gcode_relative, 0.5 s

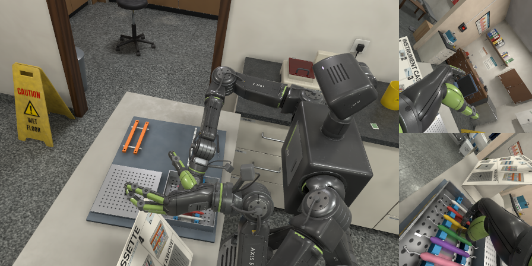R 407 106 915, 21 1 -98, 1 100 1, 0, tips 18 23 126, 20 42 117, 6 35 72, -9 33 68, -19 34 62. L 469 303 1333, 83 -56 3, -56 -82 10, 96, tips 15 12 123, 21 -106 124, 4 -106 125, -13 -107 122, -28 -104 102. Base. Camera 355 696 1839, 5 -72 -69, -98 -15 9

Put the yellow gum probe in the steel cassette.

T1 G91 G1 X0.0 Y0.0 Z0.0 A0.0 B0.0 C0.0 S2.2
T1 M100 (thumb) 0.9 1.1 -0.9
T1 M100 (index) 1.0 4.4 2.9
